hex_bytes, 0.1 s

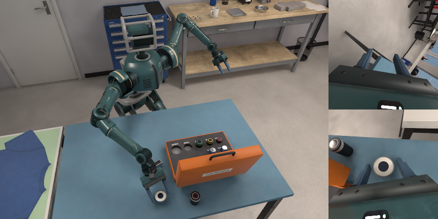R -43 1014 478, 35 74 -57, -85 0 -53, 73. L 441 939 1405, 50 71 -50, 50 -71 -50, 60. Base. Camera 1857, -2 69 73, 100 3 0

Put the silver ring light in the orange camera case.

800800800800800800699800800800800800800754800800800
